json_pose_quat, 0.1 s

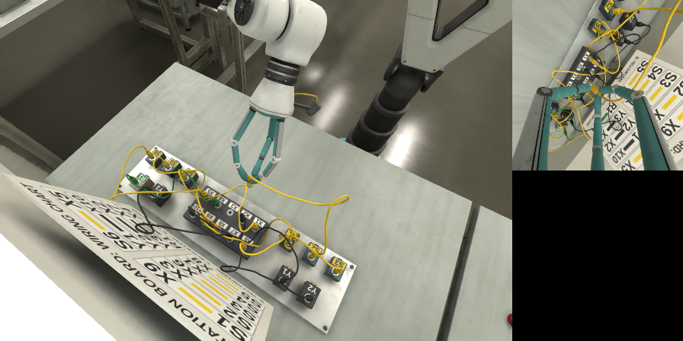R 571 -264 203, 61 1 -79, 79 -1 61, 15, tips 0 -22 199, 8 4 200, -8 5 200. Base. Camera 771 -139 688, -40 -22 -89, -46 89 -2
{"arm": {"position": [0.571, -0.264, 0.203], "rotation": [0.225, 0.673, 0.665, 0.232], "gripper": 0.015, "thumb": [0.000, -0.022, 0.199], "index": [0.008, 0.004, 0.200], "middle": [-0.008, 0.005, 0.200]}, "base": [0.000, 0.000, 0.000]}

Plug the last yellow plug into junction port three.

{"arm": {"position": [0.595, -0.296, 0.169], "rotation": [0.227, 0.673, 0.665, 0.233], "gripper": 0.000, "index": [-0.003, 0.004, 0.196], "middle": [0.003, 0.003, 0.196]}}
